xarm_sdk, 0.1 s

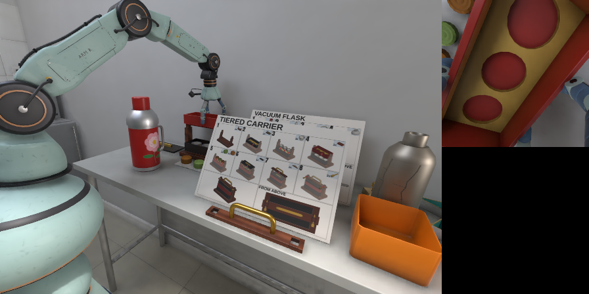R 589 -281 1061, 13 -2 -99, 96 -25 14, 104, tips 0 -77 145, 39 35 149, -36 35 147. Base. Camera -342 -585 1238, 91 25 -32, 27 -96 3
arm.set_servo_cartesian([588.7, -281.4, 1061.0, 172.2, -0.7, 75.6])
arm.set_gripper_position(621)
arm.move_thumb(0.0, -77.2, 145.1)
arm.move_index(39.4, 34.8, 148.7)
arm.move_middle(-35.7, 35.0, 146.6)
base.move(0.0, 0.0, 0.0)

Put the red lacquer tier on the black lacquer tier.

arm.set_servo_cartesian([588.7, -281.3, 1056.0, 172.2, -0.7, 75.6])
arm.set_gripper_position(531)
arm.move_thumb(-1.0, -48.5, 149.6)
arm.move_index(27.8, 16.5, 147.3)
arm.move_middle(-22.4, 13.1, 143.3)
base.move(0.1, 0.0, 0.0)
